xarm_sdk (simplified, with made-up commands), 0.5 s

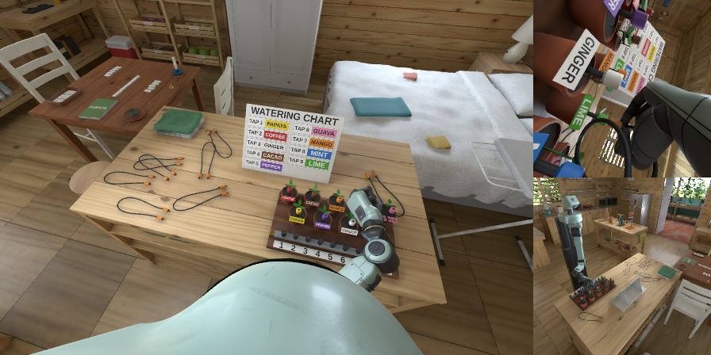R 596 -244 976, 80 -53 -30, 56 83 5, 0, tips 20 46 127, 25 67 131, 8 54 76, -13 52 68. Base. Camera 100 19 1628, 59 15 -79, 25 -97 0
arm.set_servo_cartesian([596.3, -244.4, 976.3, 170.5, 72.4, 136.7])
arm.set_gripper_position(0)
arm.move_thumb(19.8, 45.7, 127.4)
arm.move_index(24.6, 67.0, 130.6)
arm.move_middle(8.4, 54.1, 76.2)
arm.move_ring(-13.3, 52.0, 67.6)
base.move(0.0, 0.0, 0.0)

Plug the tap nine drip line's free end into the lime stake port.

arm.set_servo_cartesian([597.4, -245.0, 962.6, 171.4, 72.1, 137.6])
arm.set_gripper_position(1)
arm.move_thumb(23.1, 50.3, 125.8)
arm.move_index(25.3, 61.6, 128.1)
arm.move_middle(8.4, 53.4, 76.3)
arm.move_ring(-13.3, 51.4, 67.5)
